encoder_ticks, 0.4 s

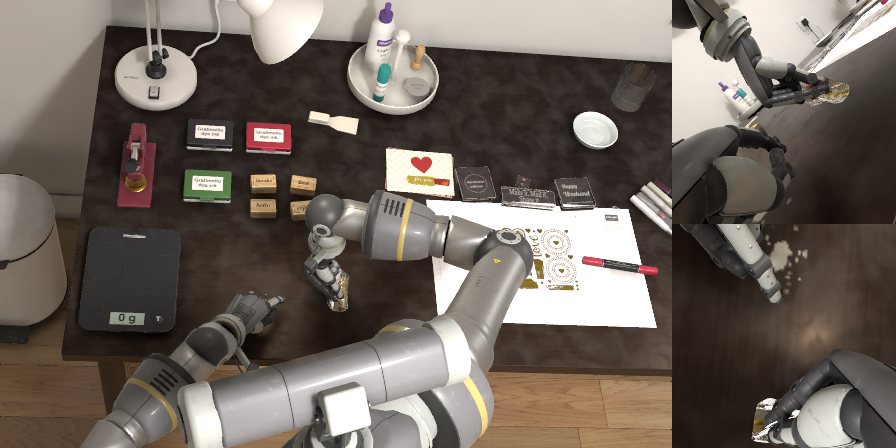R joints 49 71 -40 108 72 -91 22, 461 -372 793, -71 -10 -69, 69 9 -72, 0, tips 10 37 105, 18 44 106, 5 38 53, -8 34 48, -18 34 43. L joints 78 8 -91 88 48 -25 10, 525 -243 767, 5 -37 -93, -21 90 -38, 0, tips 27 -65 80, 24 -92 102, 5 -33 54, -8 -32 50, -18 -32 46. Torso joints 168. Camera -20 426 2360, 31 -48 -82, -72 -68 12
2607,2856,1588,3281,2870,1010,2301,0,10,37,105,18,44,106,5,38,53,-8,34,48,-18,34,43,2939,2136,1017,3045,2589,1766,2165,0,27,-65,80,24,-92,102,5,-33,54,-8,-32,50,-18,-32,46,168

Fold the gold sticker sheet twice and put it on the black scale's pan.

2585,2889,1604,3315,2871,1058,2313,0,14,51,100,16,31,101,5,38,52,-9,36,47,-18,35,43,2938,2137,1018,3047,2587,1765,2166,0,27,-66,79,24,-91,102,4,-33,54,-8,-32,49,-19,-31,46,168
